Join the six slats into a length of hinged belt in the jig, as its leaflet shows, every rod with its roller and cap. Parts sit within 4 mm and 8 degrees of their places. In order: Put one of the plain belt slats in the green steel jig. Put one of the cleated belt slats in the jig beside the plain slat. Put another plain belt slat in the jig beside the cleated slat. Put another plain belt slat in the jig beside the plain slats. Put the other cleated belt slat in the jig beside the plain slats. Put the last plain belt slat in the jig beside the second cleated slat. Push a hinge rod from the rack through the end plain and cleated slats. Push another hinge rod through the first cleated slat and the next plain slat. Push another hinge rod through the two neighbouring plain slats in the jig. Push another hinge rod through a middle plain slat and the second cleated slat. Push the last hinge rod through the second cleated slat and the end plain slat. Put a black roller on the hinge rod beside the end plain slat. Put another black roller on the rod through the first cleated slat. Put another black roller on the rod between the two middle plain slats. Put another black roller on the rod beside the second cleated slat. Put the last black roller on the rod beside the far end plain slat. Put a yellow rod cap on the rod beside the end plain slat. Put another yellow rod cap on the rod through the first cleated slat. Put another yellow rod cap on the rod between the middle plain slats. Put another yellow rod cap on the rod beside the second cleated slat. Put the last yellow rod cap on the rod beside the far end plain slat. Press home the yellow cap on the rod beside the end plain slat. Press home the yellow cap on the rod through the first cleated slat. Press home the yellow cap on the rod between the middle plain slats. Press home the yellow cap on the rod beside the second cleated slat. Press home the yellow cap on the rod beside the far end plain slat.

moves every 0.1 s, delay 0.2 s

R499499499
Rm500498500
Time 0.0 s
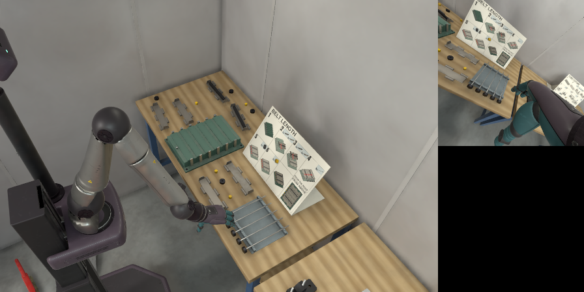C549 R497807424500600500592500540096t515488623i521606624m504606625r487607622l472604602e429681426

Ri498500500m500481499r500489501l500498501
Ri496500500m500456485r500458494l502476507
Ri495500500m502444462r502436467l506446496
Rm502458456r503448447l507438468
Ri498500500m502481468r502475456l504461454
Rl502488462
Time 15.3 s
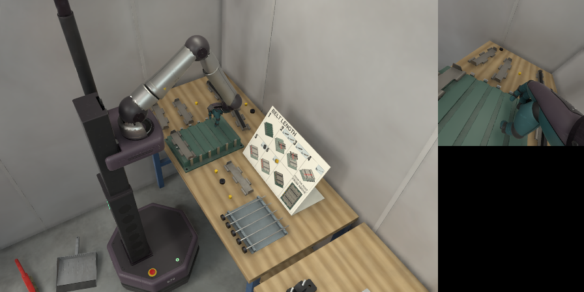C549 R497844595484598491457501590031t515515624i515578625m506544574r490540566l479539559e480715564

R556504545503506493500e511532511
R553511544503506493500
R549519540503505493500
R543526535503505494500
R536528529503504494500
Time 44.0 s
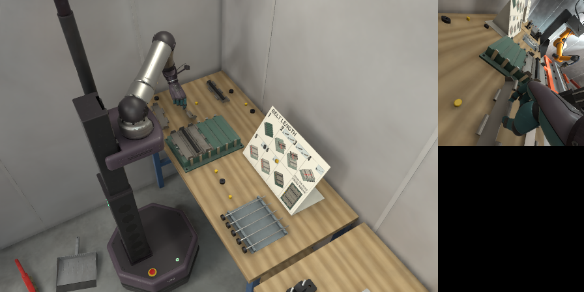C549 R451855637500600500551500414017t515525624i517570625m506545562r490543556l478542551e442735604

R502458497500465500500
R503460495500463499500
R504464492500462499500
R507469488500462499500
R510475484500463500500
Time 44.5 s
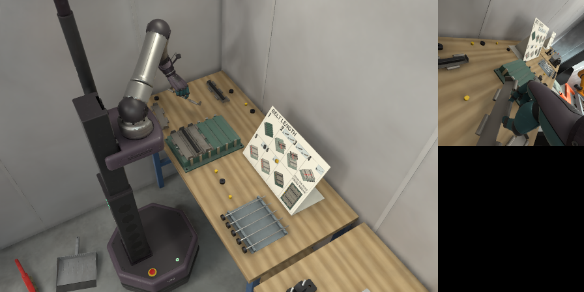C549 R453838637500600500583500445017t515525624i517570625m506545562r490543556l478542551e438716597

R514482478500463500500t504523493
R517487473500463500500
R520492469500462499500
R521495467501462500500
R523498465501463500500
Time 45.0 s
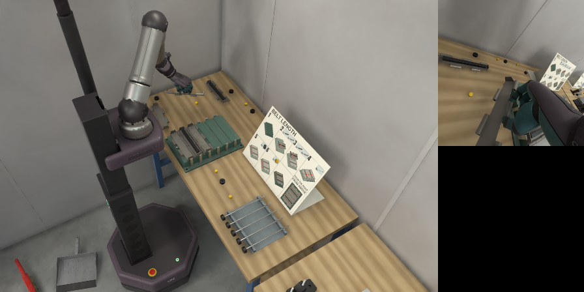C549 R458829630500600500600500496017t515525624i517570625m506545562r490543556l478542551e438701584

R523499464500463500500
R522499464500463500500e534490466
R521499465500462500500e548494458
R521498465500462501500e556497448
R522498465501462500500
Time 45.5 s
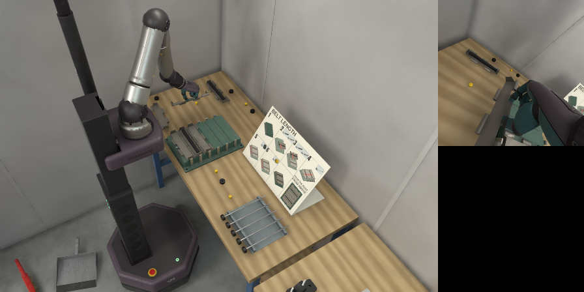C549 R467828616501600500587500548017t516525624i517570625m506545562r490543556l478542551e444693573

R522497466501462500500
R521498467501463500500
R521498469501464501500
R521498470501466501500
R522498471502467500500
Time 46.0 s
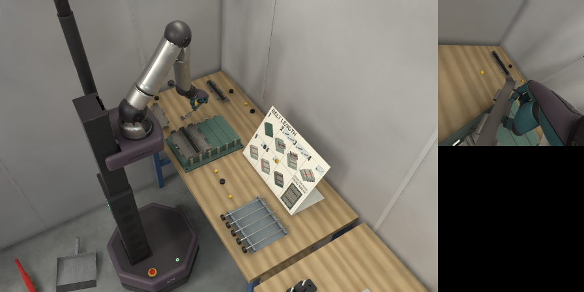C549 R476828602500600499550501587017t516525624i517570625m506545562r490543556l478542551e466693549

R522497470502467500500
R523499471502467500500
R523502473502465499500e527583391
R521509477502464499500e520587417
R514519484501464500500e518583448
